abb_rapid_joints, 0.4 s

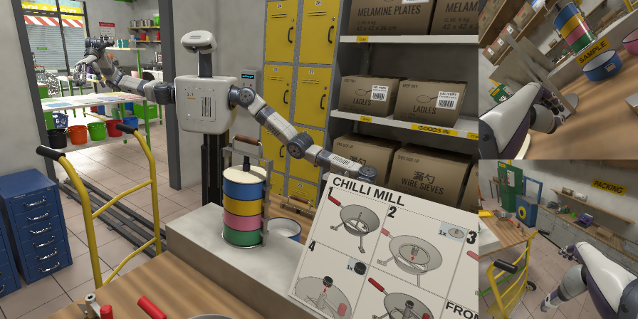R joints 72 106 -31 119 114 -70 31, 385 -384 482, 20 36 -91, 98 -4 20, 96, tips 15 -12 123, 21 106 124, 4 106 125, -13 107 122, -28 104 102. L joints 20 52 39 31 91 -78 -93, 476 704 56, 49 -17 -85, -81 27 -52, 6, tips 15 -36 124, 21 -57 125, 4 -58 126, -13 -58 122, -27 -60 109. Torso joints 730. Base. Camera 1512 573 638, -91 -24 -34, -27 96 2
T_ROB_R: MoveAbsJ [72.2,106.0,-31.0,118.8,114.4,-70.4,31.1], vmax, fine, tool0;
T_ROB_R: g_MoveTo 96.0;
T_ROB_R: Set_thumb [15.0,-12.0,123.1];
T_ROB_R: Set_index [21.1,105.6,124.2];
T_ROB_R: Set_middle [4.0,106.2,125.3];
T_ROB_R: Set_ring [-12.5,106.7,121.6];
T_ROB_R: Set_little [-28.1,104.4,102.2];
T_ROB_L: MoveAbsJ [20.0,51.5,38.5,31.4,90.8,-78.0,-92.8], vmax, fine, tool0;
T_ROB_L: g_MoveTo 5.8;
T_ROB_L: Set_thumb [14.5,-36.4,124.2];
T_ROB_L: Set_index [20.8,-56.9,125.1];
T_ROB_L: Set_middle [4.1,-57.5,125.6];
T_ROB_L: Set_ring [-12.5,-58.2,121.9];
T_ROB_L: Set_little [-27.5,-59.8,109.4];
Set_torso [729.7];
Set_base [0.0,0.0,0.0];

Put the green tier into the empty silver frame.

T_ROB_R: MoveAbsJ [72.3,106.1,-31.0,118.8,114.5,-70.4,31.1], vmax, fine, tool0;
T_ROB_L: MoveAbsJ [20.2,52.0,38.8,29.2,90.9,-78.4,-94.5], vmax, fine, tool0;
T_ROB_L: Set_thumb [14.5,-36.7,123.7];
T_ROB_L: Set_index [21.1,-57.4,125.0];
T_ROB_L: Set_middle [4.1,-57.9,125.0];
T_ROB_L: Set_ring [-12.5,-58.1,121.9];
T_ROB_L: Set_little [-27.4,-59.7,109.4];
Set_base [0.0,-0.1,0.0];
